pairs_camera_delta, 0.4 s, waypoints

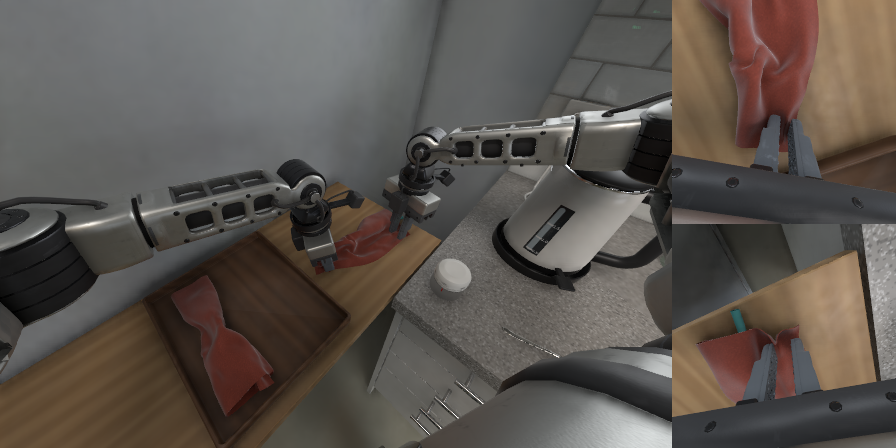R 147 16 592, -10 75 65, 58 58 -58, 17. L -18 80 524, 17 67 72, 22 69 -69, 11. Base. Head -22 45. Camera 443, 0 -71 -71

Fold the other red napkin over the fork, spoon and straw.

R: position x=-2 y=+0 z=+4 rotation rx=-0.3 ry=+0.0 rz=+0.0 grip=-8 | L: position x=+0 y=+1 z=+4 rotation rx=-0.2 ry=+0.0 rz=+0.0 grip=-2 | base forward=+0 left=+0 turn_left=+0.0 | head pan=+0.1 tilt=+0.0
